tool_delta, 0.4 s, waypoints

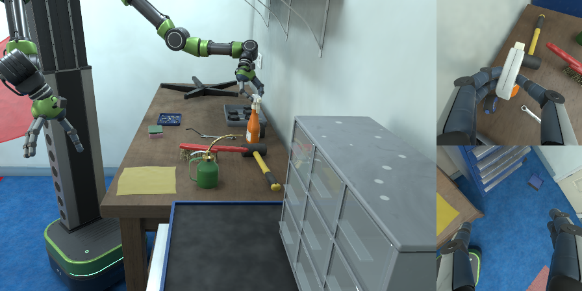R -438 389 834, 22 88 -43, -53 -26 -81, 126, tips 0 -75 146, 12 74 147, -12 74 147. L 173 381 1407, 38 75 -54, -89 13 -43, 19, tips 0 17 144, 12 -17 145, -12 -20 146. Camera 1481, 1 40 92, 100 -3 0

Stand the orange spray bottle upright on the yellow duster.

R500500500500500500500 L562525440500500500485t500473486i500522491m500524490
